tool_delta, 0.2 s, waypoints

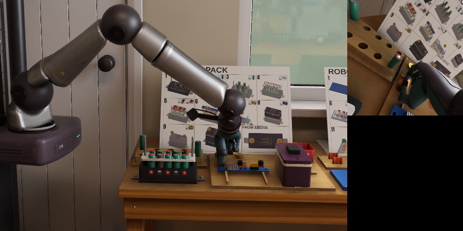R 143 475 1465, 0 100 0, 4 0 100, 8, tips 18 30 106, 19 62 108, 7 45 62, -10 42 56, -22 41 51. Base. Camera 475, 0 22 98, 100 -1 0

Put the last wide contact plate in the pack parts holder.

R500501483500498501510t499492501i499509499m500499505r500500503l500499502 B500500500
